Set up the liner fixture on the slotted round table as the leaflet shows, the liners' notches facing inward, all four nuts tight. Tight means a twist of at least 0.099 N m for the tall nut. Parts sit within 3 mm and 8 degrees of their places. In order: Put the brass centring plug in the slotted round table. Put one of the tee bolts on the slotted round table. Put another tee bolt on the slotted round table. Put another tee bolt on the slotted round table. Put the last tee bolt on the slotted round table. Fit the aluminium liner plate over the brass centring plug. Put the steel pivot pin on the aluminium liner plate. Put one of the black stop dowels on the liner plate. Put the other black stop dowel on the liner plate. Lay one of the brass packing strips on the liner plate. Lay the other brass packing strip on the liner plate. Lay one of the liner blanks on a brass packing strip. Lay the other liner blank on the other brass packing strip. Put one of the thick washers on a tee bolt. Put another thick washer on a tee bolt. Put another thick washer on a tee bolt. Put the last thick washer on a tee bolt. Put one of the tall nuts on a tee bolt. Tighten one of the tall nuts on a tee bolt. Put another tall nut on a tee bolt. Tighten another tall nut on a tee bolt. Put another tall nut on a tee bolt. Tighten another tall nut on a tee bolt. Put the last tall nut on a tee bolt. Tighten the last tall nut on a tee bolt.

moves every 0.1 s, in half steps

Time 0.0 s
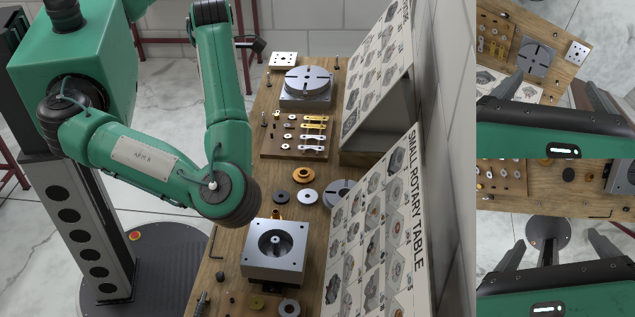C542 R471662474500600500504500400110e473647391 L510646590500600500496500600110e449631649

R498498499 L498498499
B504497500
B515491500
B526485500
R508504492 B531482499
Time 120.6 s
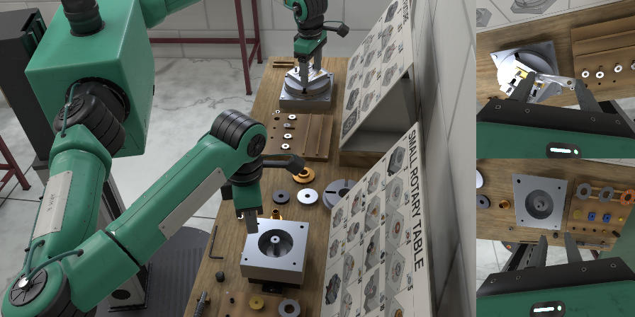C542 R482678401500600500507500400030e413641341 L528696552500600500438500421071e476641630

L507502570500560500500
L505512559500542500500
L504518537501524498500
L500518515
L498512504500502500500
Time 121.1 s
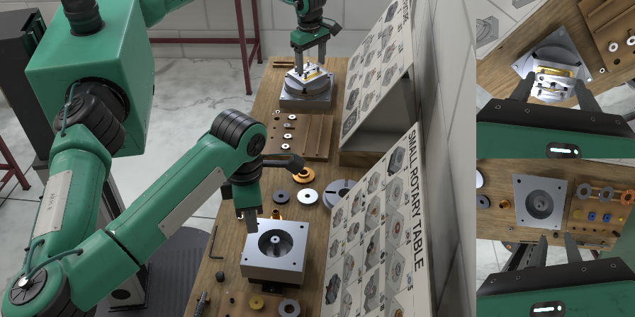C542 R482678401500600500507500400030e413641341 L529699564500600500416500447071e470643636

hold
hold
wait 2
L500498500
L503502499
L500506500
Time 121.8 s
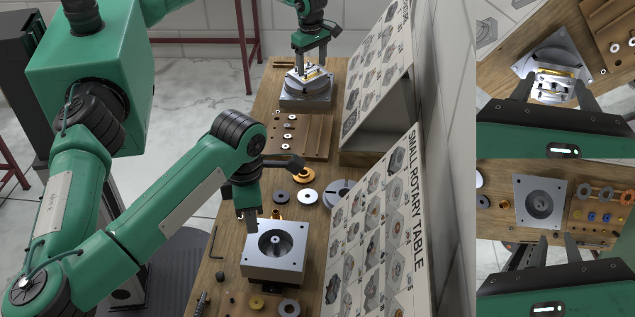C542 R482678401500600500507500400030e413641341 L530700564500600500415500447071e470643636

L500508500
L499508502
L499508502
L497508501
L497508501
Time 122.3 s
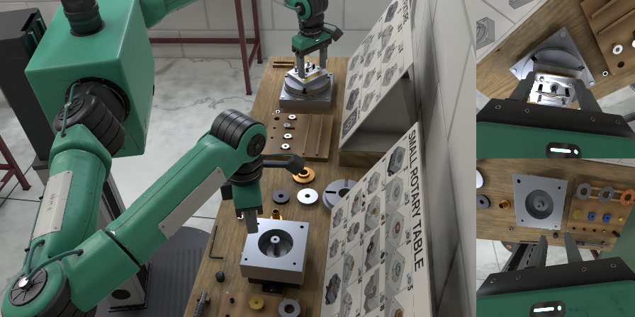C542 R482678401500600500507500400030e413641341 L530703564500600500415500447071e470645636

L497508501
L497506501
L497506501
L497504501
hold
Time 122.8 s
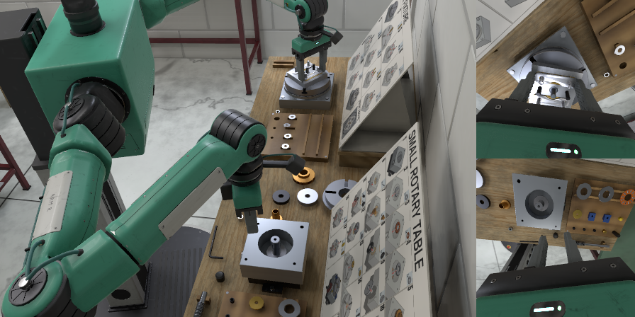C542 R482678401500600500507500400030e413641341 L530705564500600500415500447071e470646636

hold
L497498501500500500514
L497498501500500500509
hold
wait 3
L497496501
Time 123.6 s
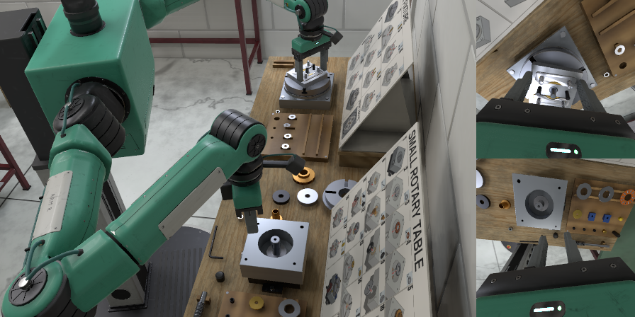C542 R482678401500600500507500400030e413641341 L530705564500600500415500447080e470646636

L498484499
L499470497500500500460
L492456492500496500460
L484454480500488500471
L467472455500472500500
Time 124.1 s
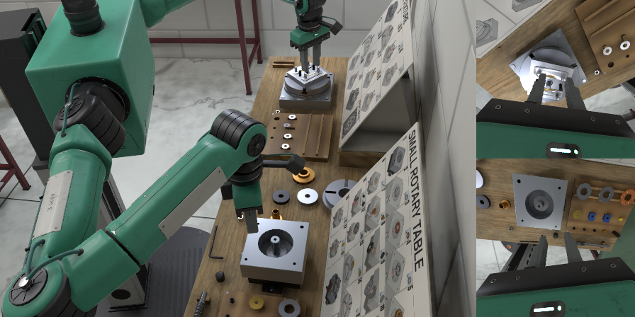C542 R482678401500600500507500400030e413641341 L528697562500600500418500443034e471642635

L455496433500456500500
L452520425500446500500e529506467
L453536426500442500500e532508461
Re504500500 L456552429500442500500e531522459
L460562435500444500500
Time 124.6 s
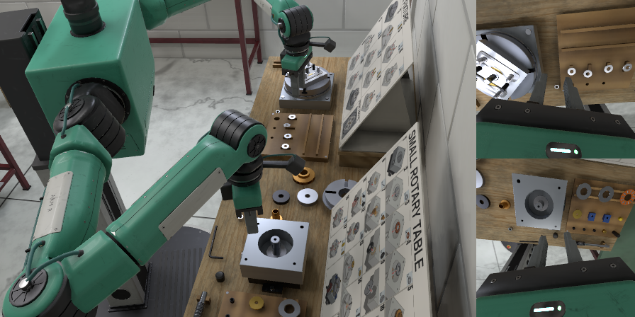C542 R482678400500600500507500400030e413641341 L516705541500600500458500409030e478644627

L468562452500456500500
L476558470498468499500
L485542485498482499500
L491526496
L496512500
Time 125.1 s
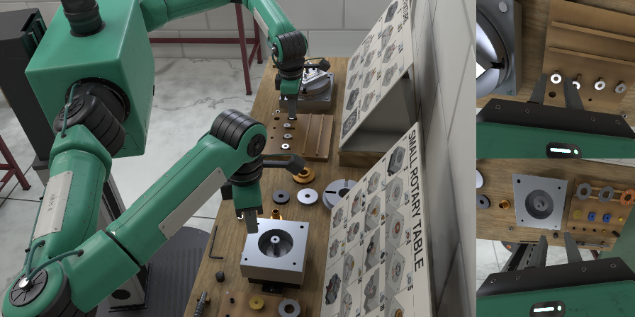C542 R482678401500600500507500400030e413641341 L512717534500600500477500403030e482652622

hold
hold
L497506501
L496514500
L496518500
L498514499
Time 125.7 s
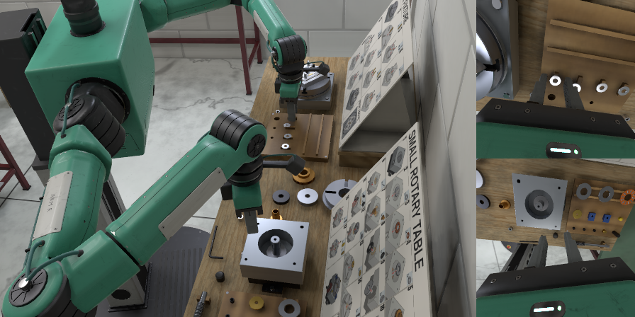C542 R482678401500600500507500400030e413641341 L512720534500600500477500403030e482654621

L497508501
L497502501
hold
L499498502500498500470
hold
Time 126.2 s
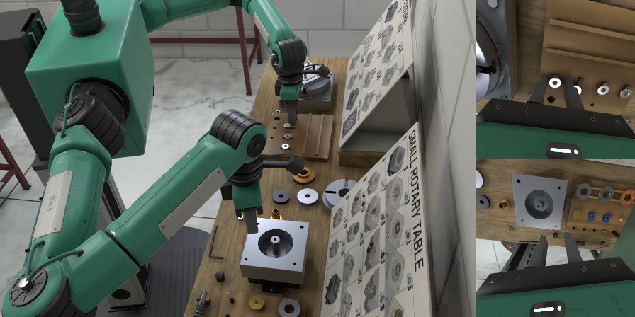C542 R482678401500600500507500400030e413641341 L512721534500600500477500403029e482654621

hold
hold
hold
hold
L498484504500502500500
L501468509500506500500
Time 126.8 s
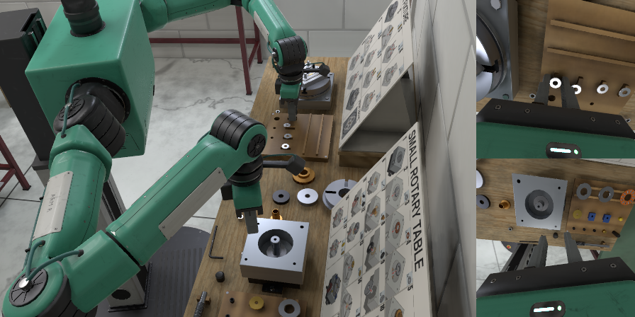C542 R482678401500600500507500400030e413641341 L512719534500600500476500403020e482654621

L510450528501524498500
L520440550501546498500
L529434565500560500500
L532438572500566500500
L534446573500564500500
